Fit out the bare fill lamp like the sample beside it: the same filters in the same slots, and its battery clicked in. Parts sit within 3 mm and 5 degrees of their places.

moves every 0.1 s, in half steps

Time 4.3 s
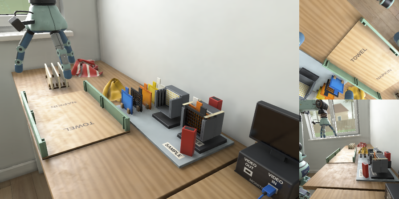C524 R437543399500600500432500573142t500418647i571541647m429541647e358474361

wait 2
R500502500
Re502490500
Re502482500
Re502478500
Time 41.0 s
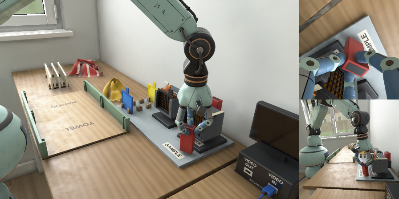C524 R532588398504600507414500550019t500486646i516510647m484510646e458476397

R500420500
R502396500t500517491i476486485m522487486
R500384500t500519489i474485482m524486483
R500382508t500521488i471483480m527484481
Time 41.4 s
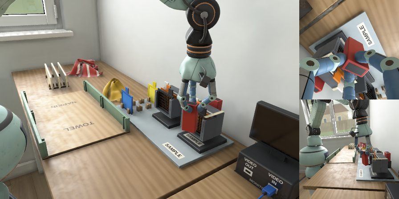C524 R532571399505600507414501550018t500486646i516509647m484509646e451466397

R500390518501504502500i471483479
R503414546501512502500
R506452584500520502500
R508484611499528504500
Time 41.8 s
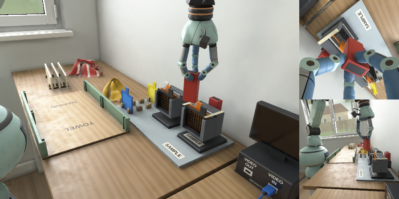C524 R532549408504600507418500557018t500486646i516509646m484509646e446461401

R509498624499536504500
R509504624501538504500
R506504619501536502500
R504504616501532502500
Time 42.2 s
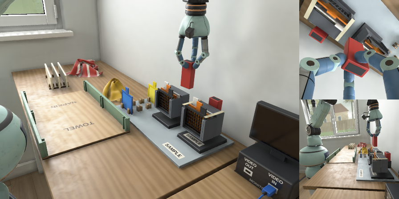C524 R534549435503600505437498577018t500486646i516509646m484509646e449467413

R504504608501526502500
R504512592502518500500
R502520566
R502528542
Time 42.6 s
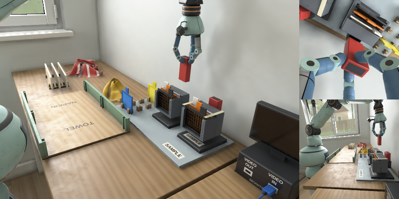C524 R534552455503600505448497585018t500486646i516509646m484509646e452475423

R501536521
R501532506
hold
R500502500
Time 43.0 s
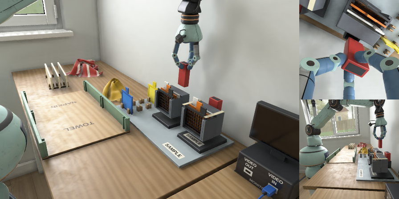C524 R535558458503600505448497585018t500486646i516509646m484509646e453477424

Ri471485480m527486481
hold
R500504500498500500500
R500510498497498497500
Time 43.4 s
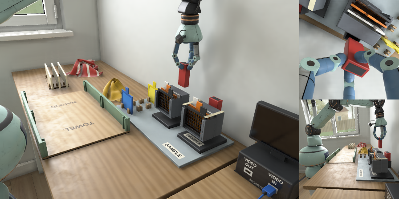C524 R535559458504600504447498585018t500487646i516509646m484509646e453478424

R502520500497498497500
R500530500
R500534500
R500528500
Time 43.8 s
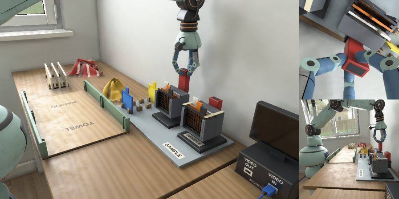C524 R535565458505600503447500585017t500487646i516509646m484509646e454479425

R500526500
R500524500
R500520500
hold
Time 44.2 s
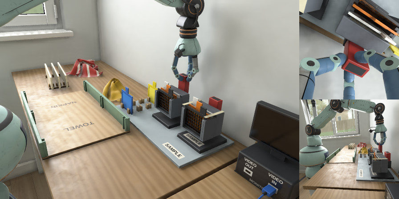C524 R535570458505600503447500585017t500487646i516509646m484509646e454481426

hold
hold
hold
R500512500
R500524500t501519489i471485479m528487481
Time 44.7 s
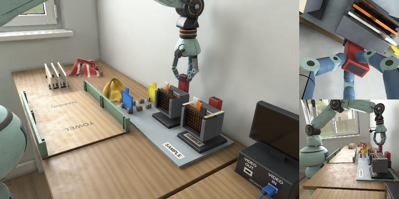C524 R535571458505600503447500585017t500487646i516509646m484509646e455482426

R500530500
R500530500
R500528500
R498528500
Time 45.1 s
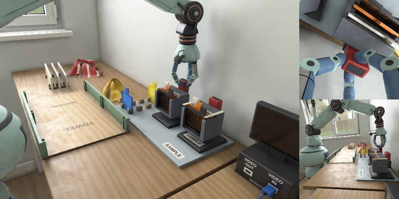C524 R535575458505600504447500585017t500487646i516509646m484509646e456484426

R500526502
R500522502
R500516500
hold
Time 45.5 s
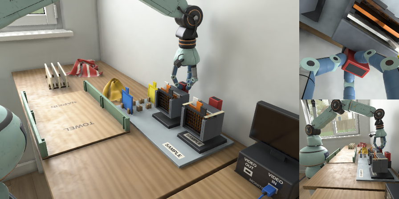C524 R535578458505600504447500585017t500487645i516509646m484509646e456485426

R500506500
R498500500
hold
R500500500
hold
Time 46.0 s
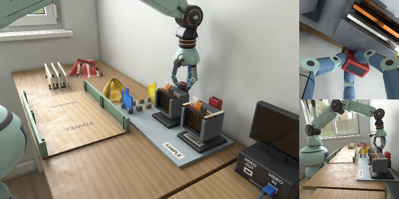C524 R535578458505600503447500585017t500487646i516509646m484509646e456485426

hold
R500498500t501514493i477490486m522491487
R500496500t501509496i481493491m518494491
R498494500t501506498i485495493m514495493
Rt500504499i489496496m510497496
R500494500t500502499i496498498m504499498
R500492500t500500499i500500499m500500499
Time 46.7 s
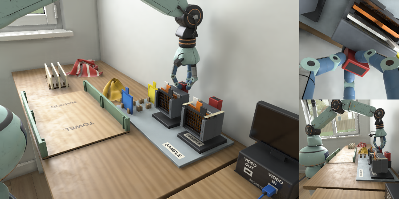C524 R535577458505600503447500585020t500486647i517510647m483510646e456484426

Rt500498499i502501499m498501499
Rt500496499i503502499m496502499
Rt500486500i509506500m491506500
hold
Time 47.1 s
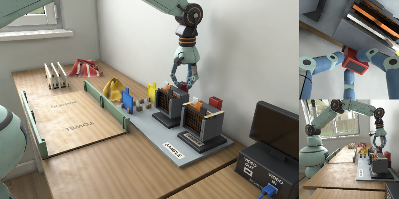C524 R535577458505600503447500585030t500480646i521512646m479512646e456484426

Rt500491501i504503501m496502501
hold
R500488500
R500466500
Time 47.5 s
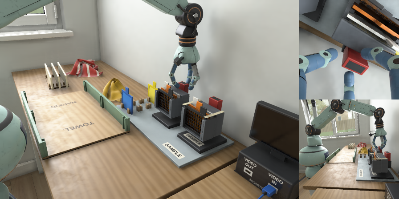C524 R535576458505600503447500585043t500471647i525515647m475514646e456483426

R493444496
R478434488
R455434474t500488500i510506500m490506500
R428442456t500477500i520512500m479512500
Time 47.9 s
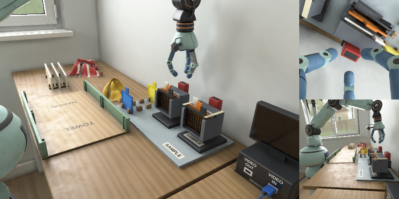C524 R530563455505600504447500585046t500469647i527516647m474515647e450472423

R414448446t500467500i529517500m471517500
R409452445t500463499i533519499m467519499
R419460453t500469499i526515499m474515500
R442472467t500483500i518510499m482511499
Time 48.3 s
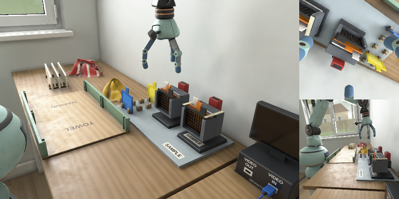C524 R512552444506600504447500585129t500426647i562536648m438536647e434453416

R466482479i509505499
Rt500496500
hold
Rt500499499
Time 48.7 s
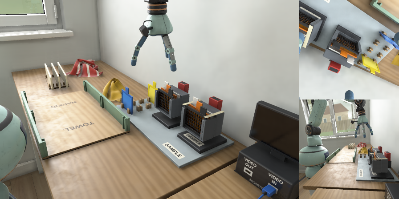C524 R507550441505600504447500585142t500417647i571541647m429541646e430449414

Rt500501500
hold
hold
R500500500
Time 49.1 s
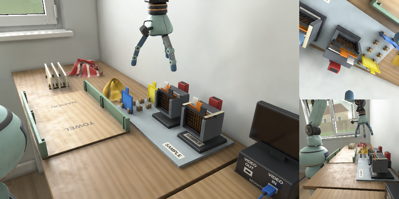C524 R507550441505600503447500585142t500418647i571541647m429541646e430449414

hold
hold
hold
hold
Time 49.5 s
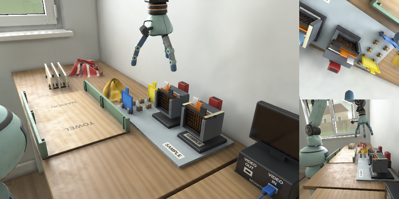C524 R507550441505600503447500585142t500418647i571541647m429541646e430449414

done
